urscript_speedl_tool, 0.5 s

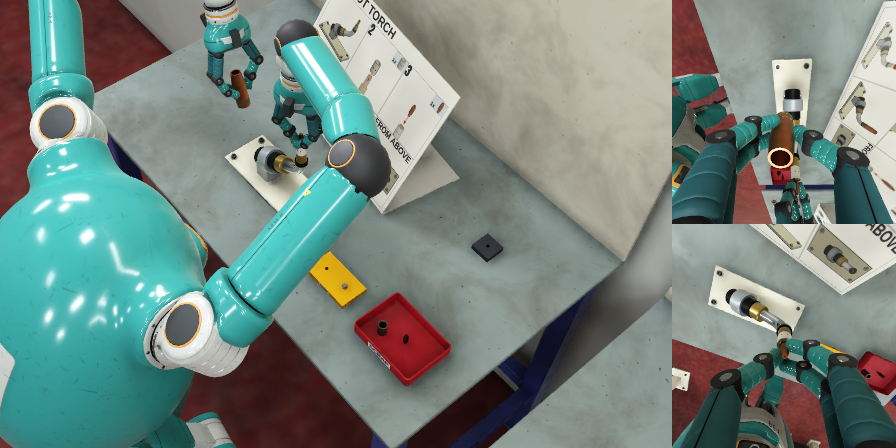R -42 1216 1068, 0 100 0, 91 0 -41, 0, tips 0 -8 145, 12 10 147, -12 1 144. L -158 1206 1189, 15 97 -21, 82 0 57, 13, tips 0 16 145, 12 -12 146, -12 -16 146. Base. Camera 2233, 2 81 58, 100 -2 0

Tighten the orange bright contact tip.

speedl(in_tool([0.001, -0.002, 0.001, 0.01, 0.00, 0.36]), a=5) # right
rq_move(255) # right
set_thumb([0.000, 0.000, 0.000]) # right
set_index([0.000, 0.000, 0.000]) # right
set_middle([0.000, 0.000, 0.000]) # right
speedl(in_tool([0.000, 0.000, 0.000, 0.00, 0.00, 0.00]), a=5) # left
rq_move(255) # left
set_thumb([0.000, 0.000, 0.000]) # left
set_index([0.000, 0.000, 0.000]) # left
set_middle([0.000, 0.000, 0.000]) # left
set_base([0.000, 0.000, 0.000])
